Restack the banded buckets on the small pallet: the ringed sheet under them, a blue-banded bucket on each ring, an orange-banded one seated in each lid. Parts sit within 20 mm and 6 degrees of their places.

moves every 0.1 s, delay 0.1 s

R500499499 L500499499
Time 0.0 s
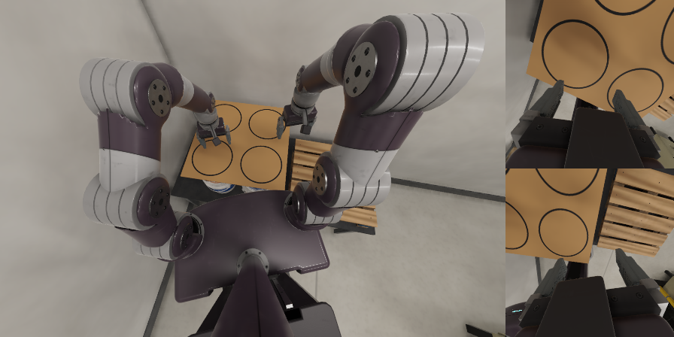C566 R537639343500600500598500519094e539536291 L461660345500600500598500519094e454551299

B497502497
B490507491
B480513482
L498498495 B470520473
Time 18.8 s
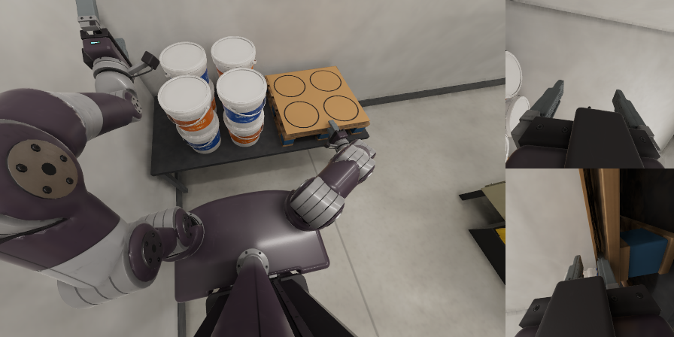C566 R607698404476506597501600494029e593638321 L412560369472476593514403479094e445537259

R499501500484500496500
R499499500483500496500
R499498500483499496500
R499498499484499496500
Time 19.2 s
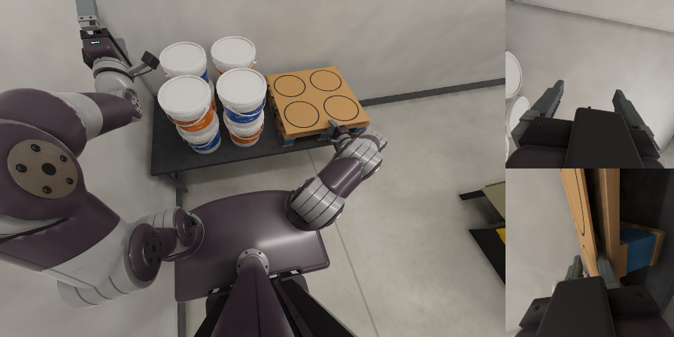C566 R607698404478529593506596471031e594625323 L412560369472476593514403479094e445537259

R501498493489500497500
R503498486494500498500
R505496480
R506492477
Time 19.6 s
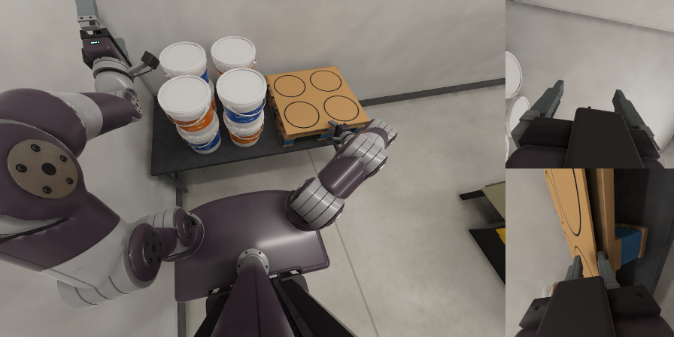C566 R608698400479543588510590458031e594615324 L412560369472476593514403479094e445537259

R506485476
R504481478
R503479481
R503482484
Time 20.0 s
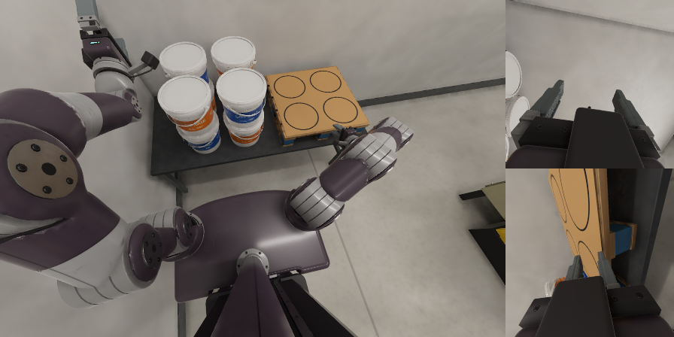C566 R611692391479543588510590458031e598608319 L412560369472476593514403479094e445537259

R502488490
hold
hold
L499500499
R498497500
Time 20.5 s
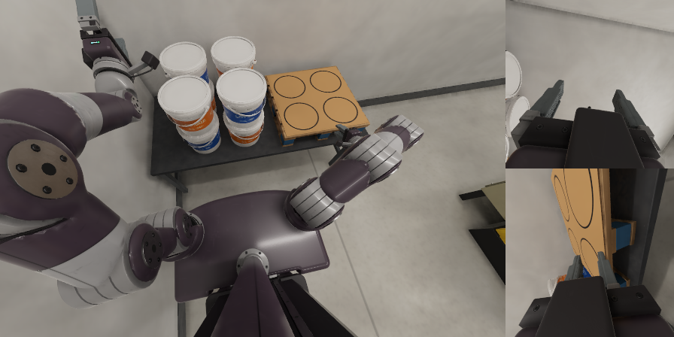C566 R611689387479543588510590458031e599603316 L412560369472476593514403479094e445537259

R488492503502502500500
R476486506503505500506
R464481505503507499500
R457479503503508499513
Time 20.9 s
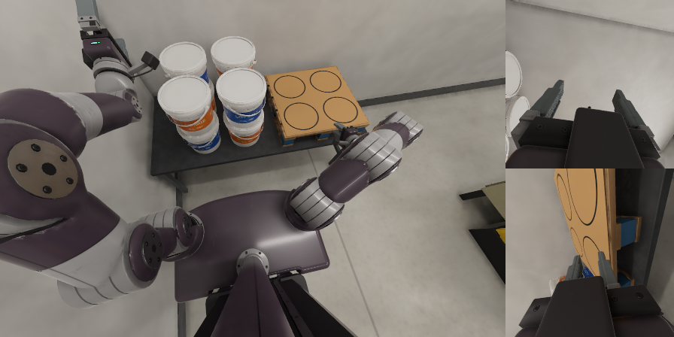C566 R606686389482541589508591460037e595599318 L412560369472476593514403479094e445537259

R454481500504509500500
R453482497504509501511
R453482494505510501500
R453481492505510502511
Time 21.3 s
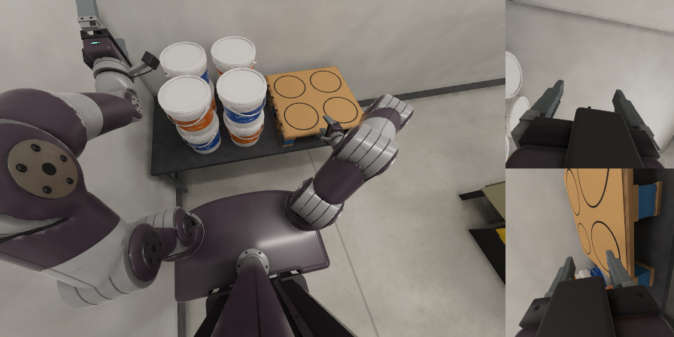C566 R588678389494537593504593463061e582589323 L412560369472476593514403479094e445537259

R454481490506510502500
R454481488506509502511
R453482487506508502500
R453482488505507502512
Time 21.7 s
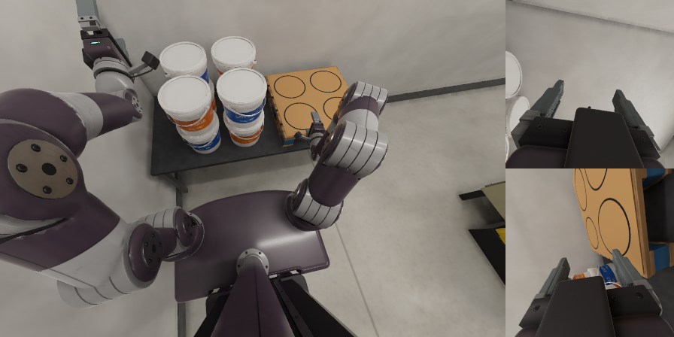C566 R569670385507530595497595470083e564584327 L412560369472476593514403479094e445537259

R453482488505506502500
R452482488506505502500
R452482490507504501500
R451482491508504501500
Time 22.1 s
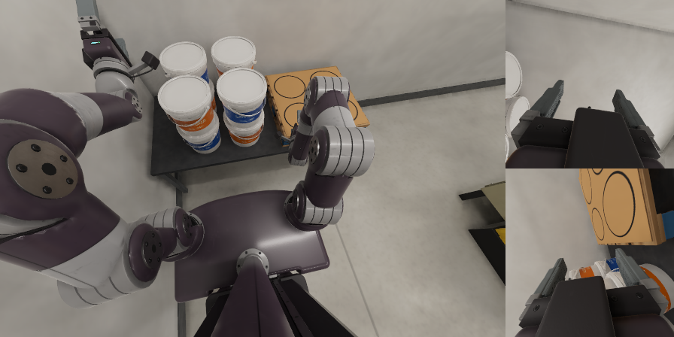C566 R549663379516524596492597477094e540581329 L412560369472476593514403479094e445537259

R451482492509504501500
R451483492510505500500
R451484491512505499500
R451486488514505499500
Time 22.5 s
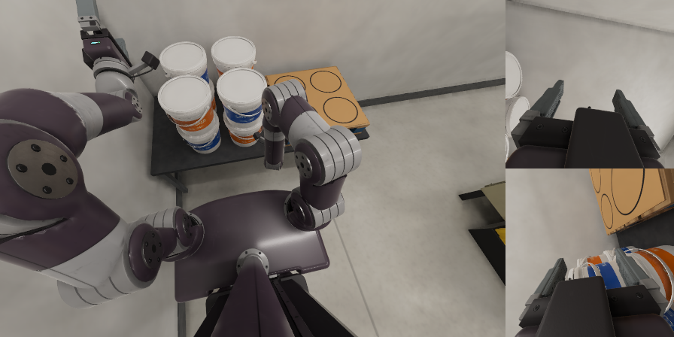C566 R529656376522513597490599489094e514580322 L412560369472476593514403479094e446537259

R453488485514506499500
R456491481513506500500
R464495479511505500500
R472498480509504500500
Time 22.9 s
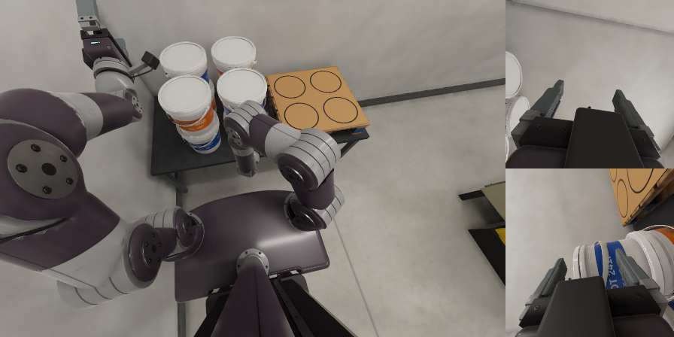C566 R509651370530494595491599509094e495586311 L412560369472476593514403479094e446537259

R485499488505503500500
hold
hold
hold
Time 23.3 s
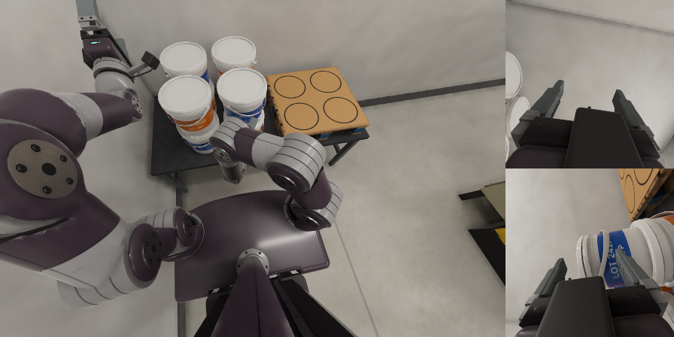C566 R501651364534486593492598518094e488591305 L412560369472476593514403479094e446537259

hold
hold
R501500499
R502500499
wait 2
